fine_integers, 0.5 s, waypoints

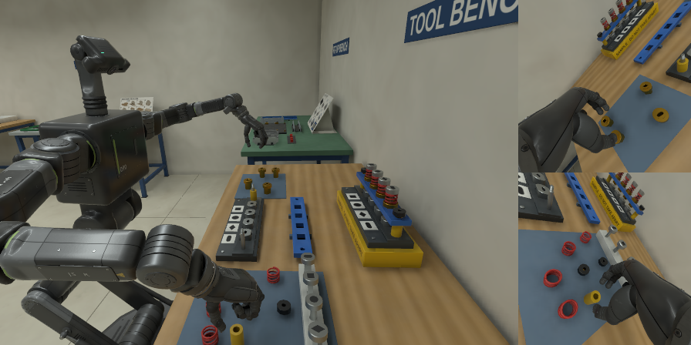R 494 -449 915, 0 0 -100, 78 62 0, 40, tips 15 19 124, 24 74 125, 6 74 125, -10 40 66, -22 39 60. L 456 417 1023, 0 0 -100, -96 29 -1, 45, tips 15 -17 125, 24 -77 126, 6 -77 125, -10 -40 66, -21 -39 59. Base. Camera 591 -853 1359, -9 93 -35, 100 8 -4
49450,-44924,91504,-13692,-28266,24,3986,1506,1946,12426,2366,7423,12519,606,7440,12550,-986,4033,6575,-2174,3913,5994,45582,41710,102339,-18648,25258,-78,4532,1500,-1674,12455,2382,-7710,12568,635,-7702,12496,-971,-3994,6584,-2140,-3947,5906,0,0,0

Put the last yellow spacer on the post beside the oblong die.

49256,-44858,87899,-13689,-28262,22,3981,1516,1925,12427,2363,7428,12516,600,7396,12544,-987,4020,6512,-2156,3912,5998,45581,41719,102332,-18651,25262,-77,4563,1509,-1652,12456,2387,-7727,12570,633,-7718,12501,-973,-3996,6598,-2136,-3987,5872,8,-21,-2
